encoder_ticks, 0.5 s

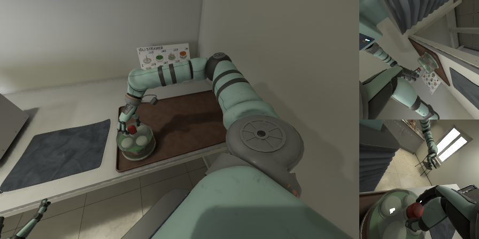R joints 78 63 -78 101 138 -64 -36, 428 -135 1144, 0 -1 -100, -9 100 -1, 42, tips 13 11 104, 18 67 105, 3 67 105. L joints -8 74 -16 127 -37 26 0, 369 223 1141, 90 -38 -21, 39 92 0, 81, tips 13 10 103, 18 -89 104, 3 -90 105. Torso joints 418. Base. Head -44 47. Camera 53 -55 1550, 49 -47 -73, -69 -72 0
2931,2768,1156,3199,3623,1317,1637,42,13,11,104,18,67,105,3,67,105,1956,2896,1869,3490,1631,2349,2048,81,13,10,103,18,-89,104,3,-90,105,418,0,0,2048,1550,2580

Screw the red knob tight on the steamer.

2923,2691,1192,3084,3771,1085,1452,15,14,32,101,17,53,103,3,59,104,1952,2896,1872,3492,1632,2349,2047,81,13,10,103,18,-89,104,3,-89,105,418,0,0,2048,1551,2580
